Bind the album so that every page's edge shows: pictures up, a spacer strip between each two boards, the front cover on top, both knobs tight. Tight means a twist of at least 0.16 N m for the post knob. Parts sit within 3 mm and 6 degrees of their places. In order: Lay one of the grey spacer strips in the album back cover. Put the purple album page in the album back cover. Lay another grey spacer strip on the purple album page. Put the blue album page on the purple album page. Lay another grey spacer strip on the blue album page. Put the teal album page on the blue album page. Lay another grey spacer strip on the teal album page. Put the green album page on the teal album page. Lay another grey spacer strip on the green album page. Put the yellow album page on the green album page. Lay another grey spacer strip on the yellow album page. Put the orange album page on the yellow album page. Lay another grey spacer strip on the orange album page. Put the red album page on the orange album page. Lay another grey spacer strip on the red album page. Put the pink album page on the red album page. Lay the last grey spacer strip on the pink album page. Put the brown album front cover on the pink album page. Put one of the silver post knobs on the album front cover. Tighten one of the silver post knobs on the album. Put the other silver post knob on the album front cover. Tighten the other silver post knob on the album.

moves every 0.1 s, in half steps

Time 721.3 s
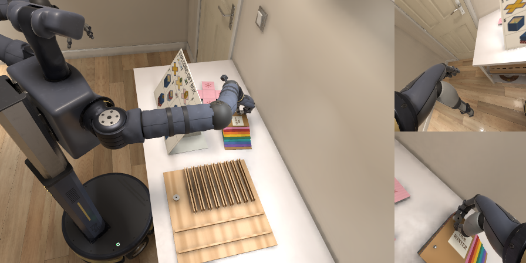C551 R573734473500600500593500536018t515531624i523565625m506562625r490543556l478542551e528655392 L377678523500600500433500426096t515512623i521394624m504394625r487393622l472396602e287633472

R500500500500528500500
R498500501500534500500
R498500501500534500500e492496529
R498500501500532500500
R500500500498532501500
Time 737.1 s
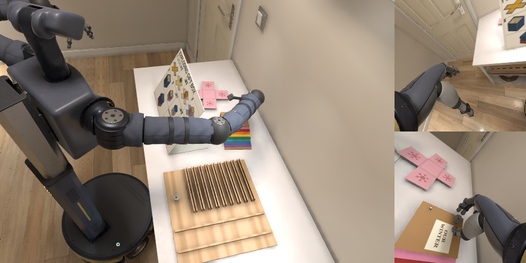C551 R573734473500600500505500600040t515519624i524575625m506574625r490540566l479539560e528668387 L377678523500600500433500426096t515512623i521394624m504394625r487393622l472396602e287633472

R500500500499460498500
R500500500499460498500
R502500499500462500500
R500500500500464500500
R498500501500478500500
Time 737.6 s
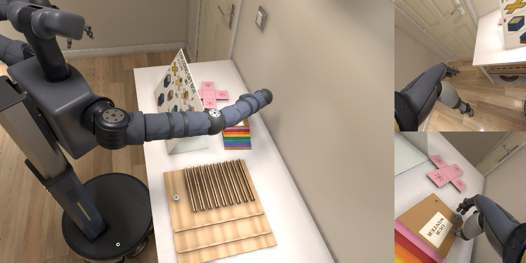C551 R573734473500600501471499596040t515519624i524575625m506574625r490540566l479539560e525672399 L377678523500600500433500426096t515512623i521394624m504394625r487393622l472396602e287633472

R500500500498492501500
hold
hold
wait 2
Rt500504500i499495500m500495500
hold
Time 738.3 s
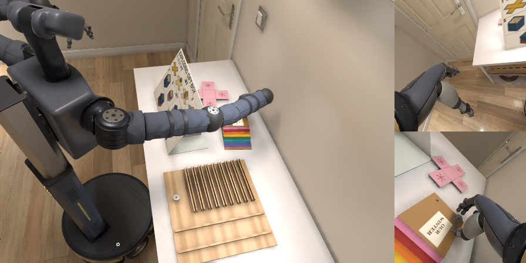C551 R573734473500600500470500595039t516520624i524574625m506573625r490540566l479539560e524672403 L377678523500600500433500426096t515512623i521394624m504394625r487393622l472396602e287633472

Rt499504500m500495500
Rt499503500i500496500m500495500
Rt500503500i500496500m500495500
Rt500503500i500496500m500495500
Rt500504500i500496500m500495500
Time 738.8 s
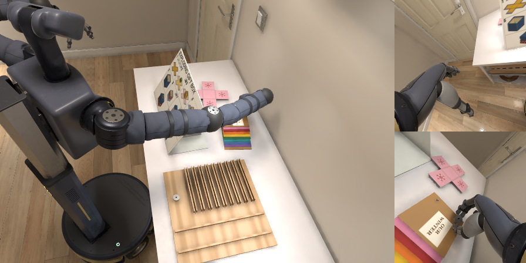C551 R573734473500600500470500595025t515526624i523566625m506565625r490540566l479539560e524672403 L377678523500600500433500426096t515512623i521394624m504394625r487393622l472396602e287633472

Rt500504500i500496500m500495500
Rt500504500i500496500m500500499
Rt500499500m500501499
R499500498500508500500t500504499i500498499m500496498r500500499l500500499
R499502498500520500500t501510497i499496498m500493498r500500497l500500498e515490452
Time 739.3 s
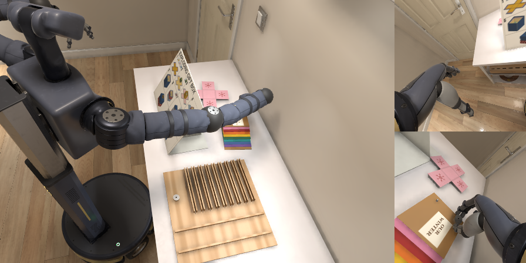C551 R573734473500600500472500596021t515528624i524563625m506563625r490540566l479539560e524672401 L377678523500600500433500426096t515512623i521394624m504394625r487393622l472396602e287633472

R499502498500530500500t501508498i500498499m500495499l501500497
R499502498500534500500t502509498i500497499m500495499r500500497
R498502501502534499500t502509498i499496499m500494498r500500497l501500497
R498502501502534499500t502511498i499495499m499493498r500500497
R498502499500534500500t502512497i499495499r500500497l500500498
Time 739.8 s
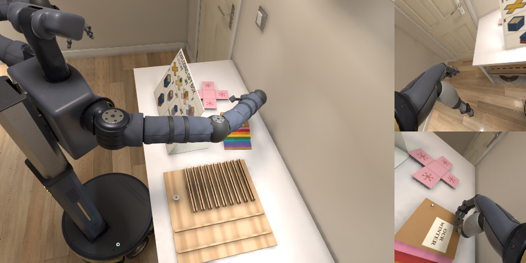C551 R573735473500600500501500600019t515529624i523563625m506562625r490540561l480539555e528669388 L377678523500600500433500426096t515512623i521394624m504394625r487393622l472396602e287633472

R499502498500534500500t502513496m499492497r500500497l500500498
R500502500500526500500i499494498m500492497l500500498
Rr500501497l500501498
R500502500500504500500t502512497
Rt502508498i500497499m500495498l500501499
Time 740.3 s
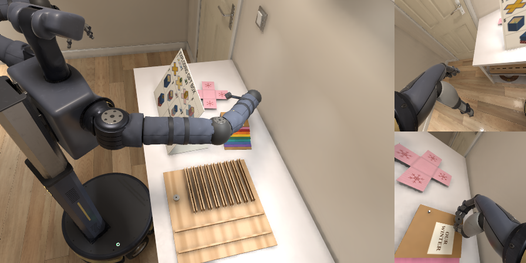C551 R573735473500600500519500598018t515529624i523563625m506562625r491541557l479540552e528666385 L377678523500600500433500426096t515512623i521394624m504394625r487393622l472396602e287633472

Rt502509498m500494498r499501499l500501499
Rt502511497i499496499
Rt502512497i499495499m500493497r499501499l500501499
R500502500500508500500t502513497m500492497r500502499
R500502500498520501500
R500500500500530500500l500501500e503472495
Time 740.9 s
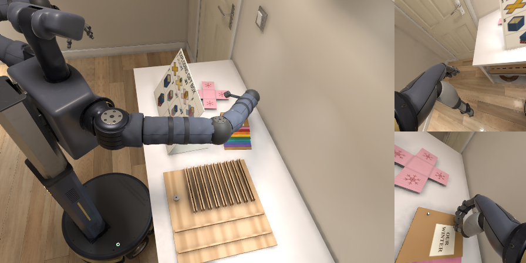C551 R573735473500600500529500596018t515529624i524563625m506562625r490543556l478541551e529665384 L377678523500600500433500426096t515512623i521394624m504394625r487393622l472396602e287633472

R500500500500534500500
R500502500500534500500
R500502500500534500500
R500500500500534500500
R498502501500534500500
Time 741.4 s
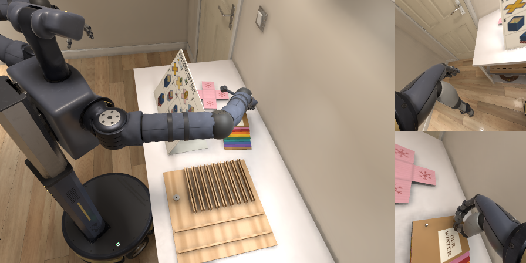C551 R573735473500600500557500582018t515529624i524563625m507562625r490543556l478542551e529658384 L377678523500600500433500426096t515512623i521394624m504394625r487393622l472396602e287633472

R498502501500526500500e500480513
R500502500500514500500 Le500500500
hold
hold
hold
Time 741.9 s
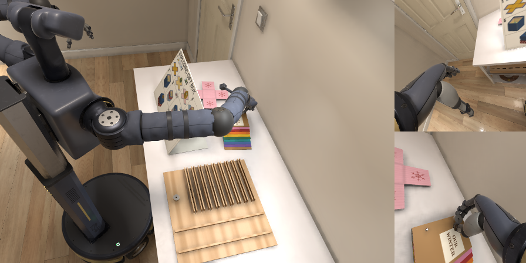C551 R573735473500600500564500577018t515529624i524563625m507562625r490543556l478542551e529656385 L377678523500600500433500426096t515512623i521394624m504394625r487393622l472396602e287633472

R498502501501514502500
R498502501500528500500e498486515
R499502502498532501500
R499502502500534500500
R498500501500534500500e498508509
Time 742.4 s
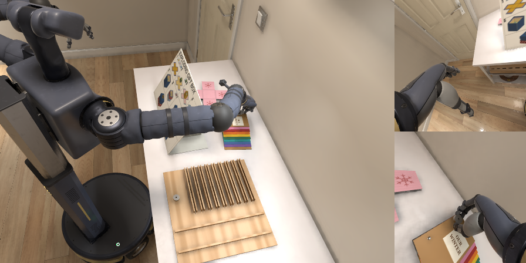C551 R573735473500600500581500558018t515529624i524563625m507562625r490543556l478542551e528653388 L377678523500600500433500426096t515512623i521394624m504394625r487393622l472396602e287633472

R498500501500534500500
R500500500500534500500
R500500500500532500500
R498500501500520500500
hold
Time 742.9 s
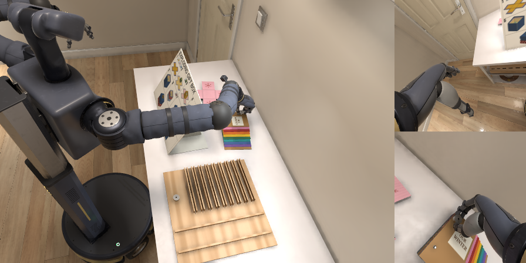C551 R573735473500600500593500537018t515529624i524563625m507562625r490543556l478542551e528655392 L377678523500600500433500426096t515512623i521394624m504394625r487393622l472396602e287634472

hold
hold
R501500502500514500500
R500502500500528500500
R500500500500534500500
R500500500498534501500
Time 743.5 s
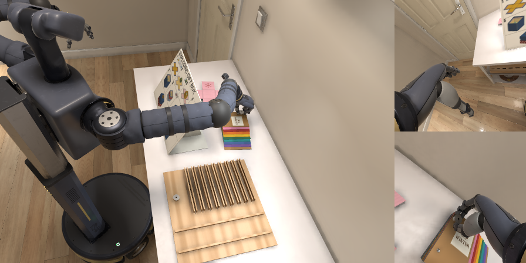C551 R573735473500600500598500521018t515529624i524563625m507562625r490543556l478542551e527655395 L377678523500600500433500426096t515512623i521394624m504394625r487393622l472396602e287634472

R500500500498534501500
R500502500500534500500
R501502502500534500500e489502534
R501500502500532500500
R501500502500520500500
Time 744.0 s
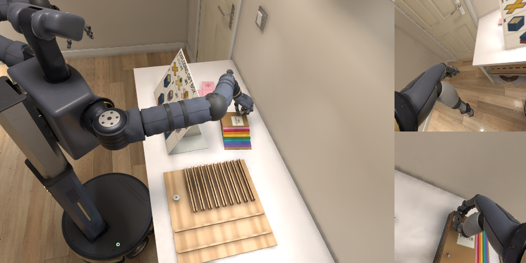C551 R573735473500600500600500490018t515529624i524563625m507561625r490543556l478542551e525656403 L377678523500600500433500426096t515512623i521394624m504394625r487393622l472396602e287634472

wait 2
Rt501510498i499496499m499494498
Rt500503499i500499499m500498499
Rt500499500i500501500m500501500
Rt500498500i500502500m500502500
Rt500497500i500503500m500503500
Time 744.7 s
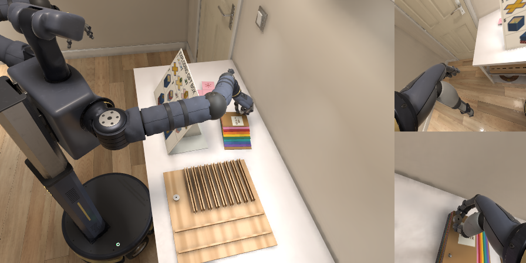C551 R573735473500600500599500487021t515527624i524564625m506563625r490543556l478542551e525656404 L377678523500600500433500426096t515512623i521394624m504394625r487393622l472396602e287634472

Rt500496500i500504500m500504500
Rt500492500i500509500m500511500r500498504l501498503
Rt500494500r500499503l500499503
Rr500498507l500499504
Rm500502500r500500504l500499502
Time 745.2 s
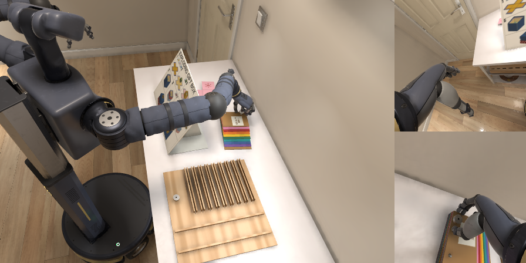C551 R573735473500600500599500487039t515520624i524574625m506574625r490541560l478541554e525657404 L377678523500600500433500426096t515512623i521394624m504394625r487393622l472396602e287634472

R500500500500498500500r500500504l501498504
R500500500500484500500r500500502
R502498499500470500500r500500502l501499504
R502498499500464500500r500500502l500500502
R499498498500462500500r500499501
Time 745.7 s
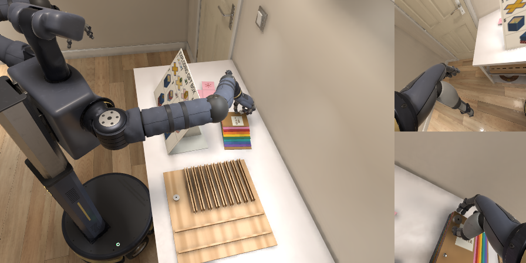C551 R573734473500600500600500505040t515519624i524574625m506575625r490541565l479539559e526656399 L377678523500600500433500426096t515512623i521394624m504394625r487393622l472396602e287634472

R498498499500462500500r500499501e507490469
R500498500500462500500 Le500496500
R500498500500462500500
R500500500502462499500
R501504498500462500500
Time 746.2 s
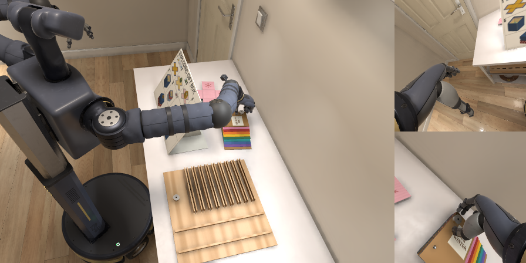C551 R573734473500600500592500540040t515519624i524574625m506575625r490540566l479539559e528654392 L377678523500600500433500426096t515512623i521394624m504394625r487393622l472396602e287633472

R502500499500462500500
R500500500500462500500
R500498500502462501500
R499498498502462501500
R499500498500462500500
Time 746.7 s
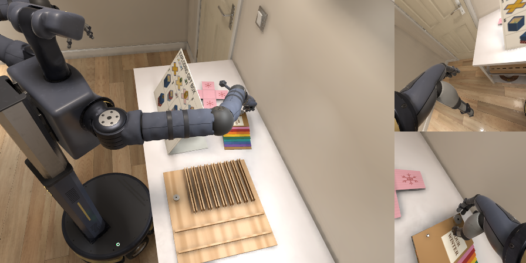C551 R573734473500600500572500569040t515519624i524574625m506575625r490540566l479539559e529656386 L377678523500600500433500426096t515512623i521394624m504394625r487393622l472396602e287633472

R499500498500462500500
R500500500500462500500
R502500499500462500500
R500502500500460500500
R500500500500460500500
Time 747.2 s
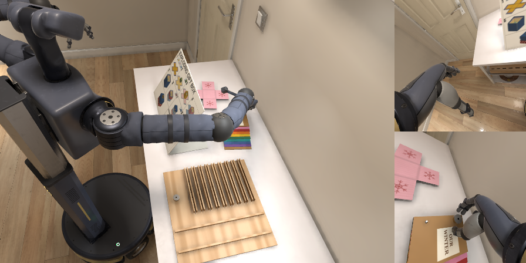C551 R573734473500600500544500590040t515519624i524574625m506575625r490540566l479539559e529661383 L377678523500600500433500426096t515512623i521394624m504394625r487393622l472396602e287633472

R500500500500462500500
R500500500500462500500
R500500500500460500500
R500500500500460500500
R500500500500462500500
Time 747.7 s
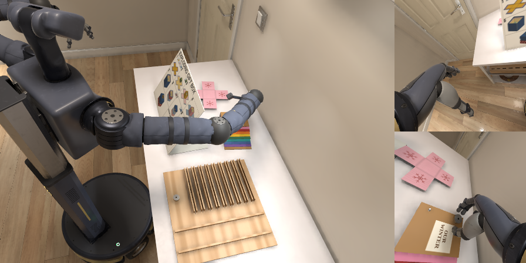C551 R573734473500600500509500600040t515519624i524574625m506575625r490540566l479539559e528668387 L377678523500600500433500426096t515512623i521394624m504394625r487393622l472396602e287633472

R500500500500462500500
R500500500500462500500
R500500500499462498500
R502500499499464498500
R500500500500476500500
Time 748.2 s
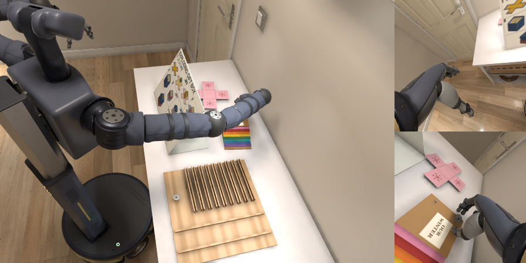C551 R573734473500600500475500597040t515519624i524574625m506575625r490540566l479539559e525672399 L377678523500600500433500426096t515512623i521394624m504394625r487393622l472396602e287633472

hold
hold
hold
hold
hold
Rt500504500i500496500m500496500
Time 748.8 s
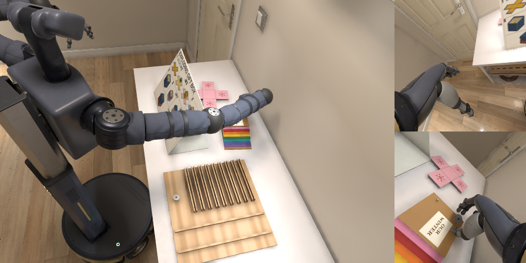C551 R573734473500600500471500596040t515519624i524574625m506575625r490540566l479539559e524672401 L377678523500600500433500426096t515512623i521394624m504394625r487393622l472396602e287633472

Rt500505500m500495500
Rt500505500i500496500m500495500
Rt500504500i500496500m500495500
Rt500504500i500496500m500495500
Rt500504500i500496500m500495500
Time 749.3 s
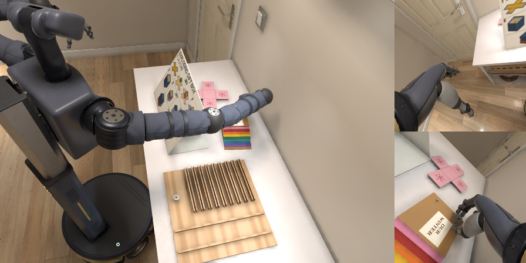C551 R573734473500600500471500596027t515526624i524568625m506567625r490540566l479539559e524672401 L377678523500600500433500426096t515512623i521394624m504394625r487393622l472396602e287633472

Rt500504500i500496500m500495500
Rt500504500i500496500m500499500
Rt500504500i500495500
R501500498t500502500i500499500m500497499
Rt500506498i499498499m500494498r500500499l500500499
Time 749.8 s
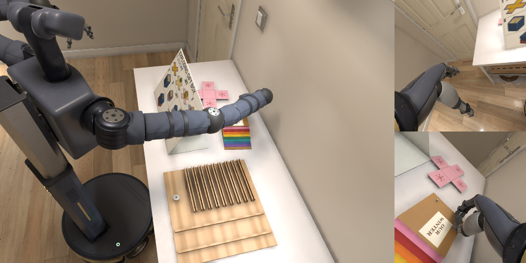C551 R573734473500600500471500596020t515530625i524564626m506565626r490540566l479539559e524672401 L377678523500600500433500426096t515512623i521394624m504394625r487393622l472396602e287633472

Rt501509497i499496498m500493497r500500497l501500497
R500500500500502500500
R500500500500514500500t501510498i499495499m500493498r500500497l501501497
R499500498500528500500r500500497l501501497e516488449
R499502498500532500500
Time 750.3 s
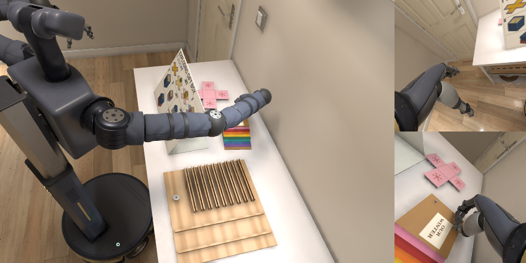C551 R573734473500600500481500598018t515530624i524564625m507564626r490540562l479540555e526671396 L377678523500600500433500426096t515512623i521394624m504394625r487393622l472396602e287633472

R500504500500534500500t501510497r500500497l500500498
R498502501500534500500t501512496i499494498m499492497l500500498
R498502501502534499500t501513496r500501497l500500498
R500502500502532499500t501512497l500501498
R500502500500530500500t502511497i499496499m500494498e505478482
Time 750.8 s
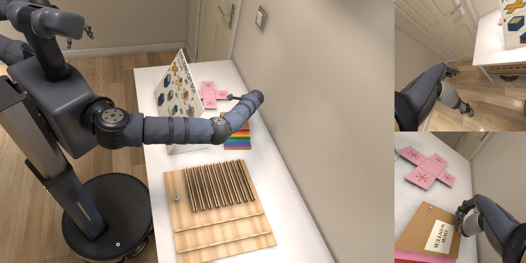C551 R573734473500600500512500599018t514530624i524563625m506563625r490541558l479540552e528668386 L377678523500600500433500426096t515512623i521394624m504394625r487393622l472396602e287633472

R500502500500520500500t502512497r499501499
Rt502510497i499496499l500501499
Rt502511497r500501499
Rt503513497i499495499m500493498r500501499
Rt503514496i499494498m500493497
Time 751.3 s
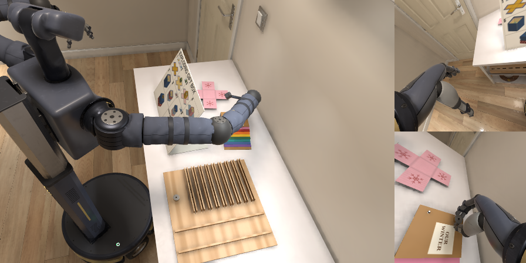C551 R573734473500600500521500598018t514530624i524563625m506563625r490542556l478542551e529665384 L377678523500600500433500426096t515512623i521394624m504394625r487393622l472396602e287634472

R501502502500502500500r500501499
R501502502500514500500m500492497
R500502500498526501500m500493498
R500502500500532500500
R501502502500534500500
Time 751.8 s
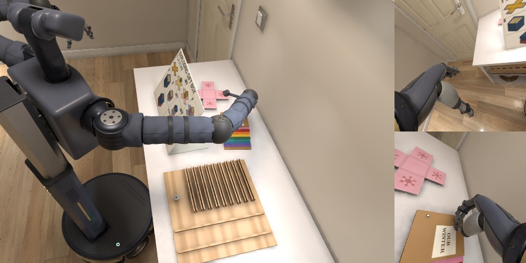C551 R573735473500600500536500593017t515530624i524563625m506563625r490543556l478542551e529662383 L377678523500600500433500426096t515512623i521394624m504394625r487393622l472396602e287634472

R501502502500534500500
R501502502500534500500
R501502502500534500500e499474511
R501502502500532500500
R501502502500520500500
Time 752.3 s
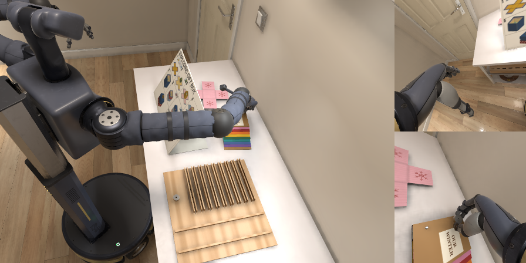C551 R573735473500600500562500578017t515530624i524563625m506562626r490543556l478542551e529656385 L377678523500600500433500426096t515512623i521394624m504394625r487393622l472396602e287633472

hold
hold
hold
hold
R500502500500514500500
R500502500500528500500e498486515
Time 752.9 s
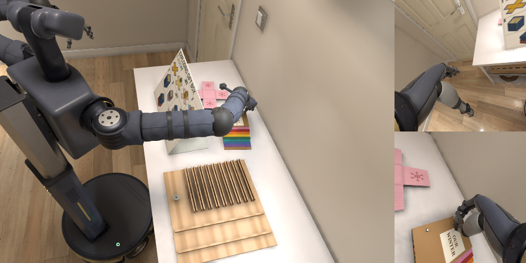C551 R573735473500600500567500574017t515530624i524563625m506562626r490543556l478542551e529655386 L377678523500600500433500426096t515512623i521394624m504394625r487393622l472396602e287633472

R500502500500534500500
R500502500500534500500
R500502500500534500500
R500502500500534500500
R500502500498534501500
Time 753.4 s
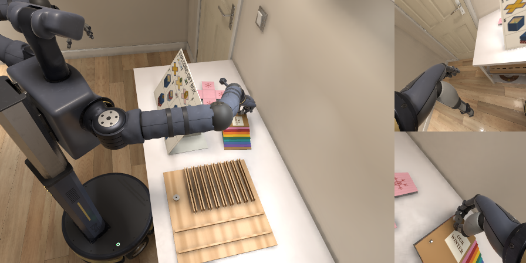C551 R573735473501600501587499550017t515531624i524563625m506562626r490543556l478542551e528653390 L377678523500600500433500426096t515512623i521394624m504394625r487393622l472396602e287633472

R501502502498532501500
R501502502500520500500
hold
R500502500
Re499494504
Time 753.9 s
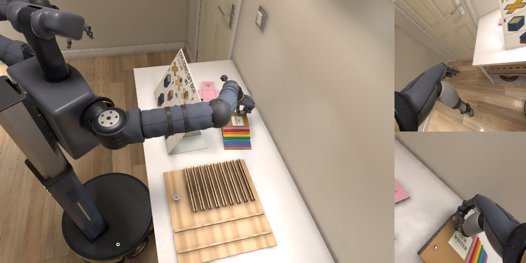C551 R573735473501600500593499536017t515531624i524563625m506562626r490543556l478542551e528654393 L377678523500600500433500426096t515512623i521394624m504394625r487393622l472396602e287633472

hold
hold
R500502500500514500500
R500502500500528500500
R500502500500534500500
